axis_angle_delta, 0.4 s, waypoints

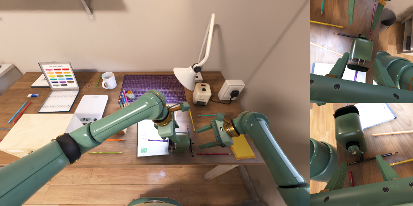R 387 -212 77, 2 69 -73, 100 -4 -1, 66. L 378 -88 149, -2 -47 -88, -100 4 0, 55. Base. Head 0 50. Camera 141 0 626, 64 0 -77, 0 -100 0

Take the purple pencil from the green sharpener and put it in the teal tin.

right position: 0.0 2.7 6.2; rotation: -0.92 0.36 0.15 15.9; gripper: 9.2
left position: 0.3 7.9 -0.6; rotation: -0.98 0.18 0.12 1.6; gripper: 2.6
base: 0.0 0.0 0.0
